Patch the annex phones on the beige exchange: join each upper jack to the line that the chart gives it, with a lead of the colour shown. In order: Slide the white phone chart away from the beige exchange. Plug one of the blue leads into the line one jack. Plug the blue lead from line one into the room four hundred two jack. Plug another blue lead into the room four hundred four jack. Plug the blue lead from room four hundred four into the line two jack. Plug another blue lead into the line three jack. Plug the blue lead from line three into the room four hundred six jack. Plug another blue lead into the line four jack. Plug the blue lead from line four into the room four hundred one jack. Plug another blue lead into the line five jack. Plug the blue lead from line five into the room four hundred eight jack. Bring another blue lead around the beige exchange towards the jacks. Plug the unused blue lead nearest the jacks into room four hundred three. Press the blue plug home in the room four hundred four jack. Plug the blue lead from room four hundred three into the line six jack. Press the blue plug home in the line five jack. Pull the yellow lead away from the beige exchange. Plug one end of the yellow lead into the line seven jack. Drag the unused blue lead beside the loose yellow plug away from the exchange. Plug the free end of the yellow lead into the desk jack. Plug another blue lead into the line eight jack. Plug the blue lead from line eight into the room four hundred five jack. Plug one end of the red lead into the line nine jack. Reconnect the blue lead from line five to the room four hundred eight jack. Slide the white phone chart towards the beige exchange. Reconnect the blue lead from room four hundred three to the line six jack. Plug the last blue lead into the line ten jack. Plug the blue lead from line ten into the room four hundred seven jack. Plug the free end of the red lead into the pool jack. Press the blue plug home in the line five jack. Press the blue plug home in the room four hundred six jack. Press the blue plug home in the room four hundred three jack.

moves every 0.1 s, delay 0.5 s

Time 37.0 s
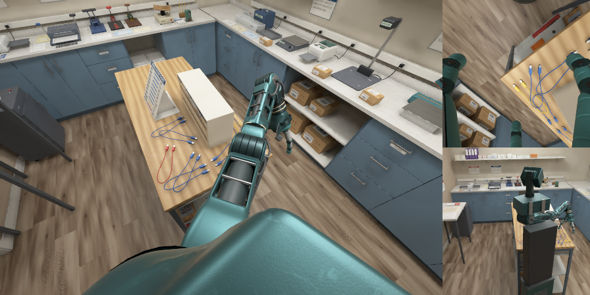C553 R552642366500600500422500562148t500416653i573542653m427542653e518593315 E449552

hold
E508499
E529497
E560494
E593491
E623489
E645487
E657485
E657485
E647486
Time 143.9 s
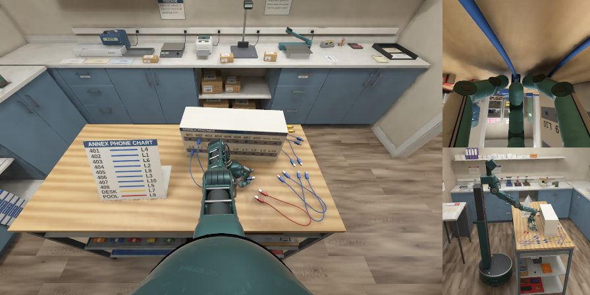C551 R535692359572568511516467593016t500480653i514508652m510494634e499619309 E500550

Rt500523488
Rt500524485
hold
hold
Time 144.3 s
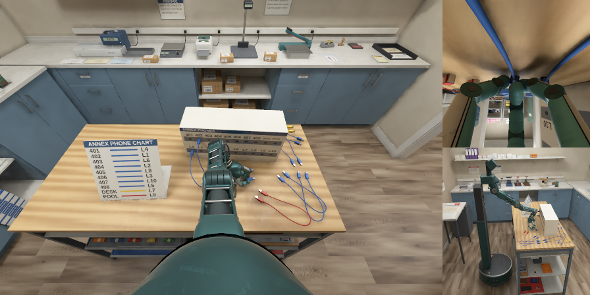C551 R535692360572568511516467593010t500481655i508504651m510494634e499619310 E500550

hold
hold
hold
R497493502500499500500
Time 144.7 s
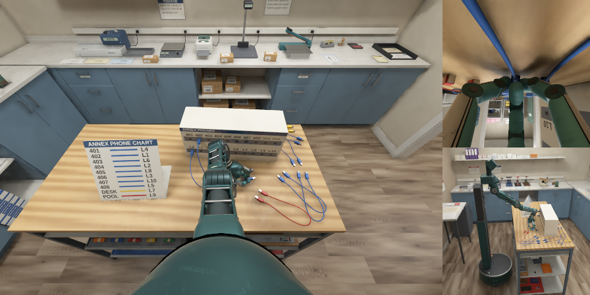C551 R535692359572568511516467593009t500485653i510506652m510494634e499619309 E500550

R493487505499496501500
R482484514498491502500
R471485522496486503500
R464485526496484503500
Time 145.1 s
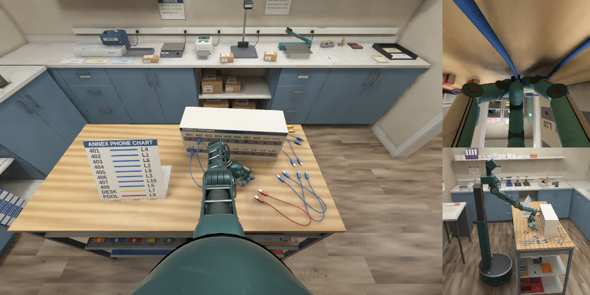C551 R535692359572568511516467593009t500489650i513508654m510494634e499619309 E500550

R463485524495484504500
R463486520495484505500
R464487517494484507500
R466489513494486509500
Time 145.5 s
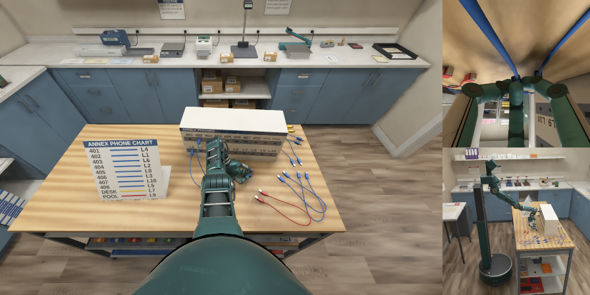C551 R531688362570570515511469594009t500489650i514508654m510494634e497621308 E500550

R469490511494487510500
R473493507493489512500
R476495505493490513500
R480497503493492515500
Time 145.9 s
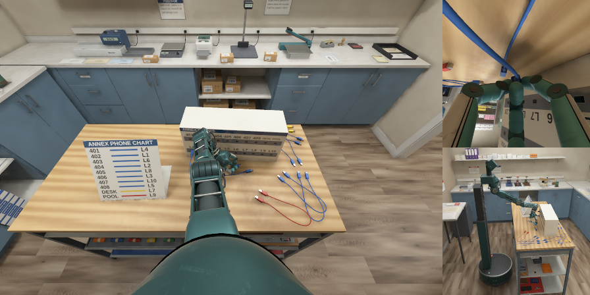C551 R516682372562575525491475596009t500489650i514508654m510494634e490612313 E500550

R484499501494494516500
R487500500494495516500
R489501499495496516500
R490501499496497517500
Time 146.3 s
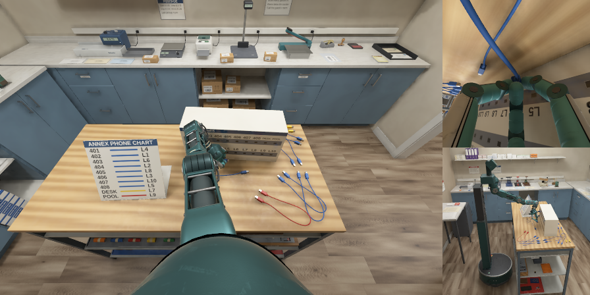C551 R502679376545585528475482595009t500489650i514508654m510494634e486607316 E500550

R492502498497497518500
R493501499498497518500
R494501500499497518500
R494501500499498518500
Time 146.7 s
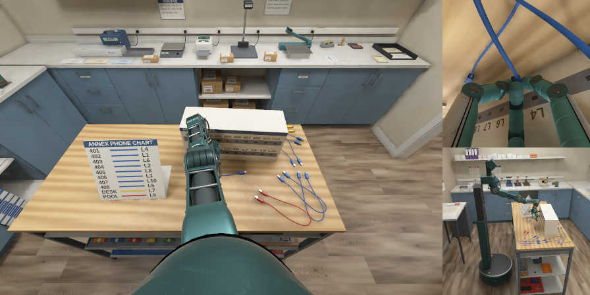C551 R494678377523594523470485594009t500489650i514508654m510494634e488604318 E500550

R495501500500498518500
R495500500501498517500
R495500500502498517500
R496499500504498518500
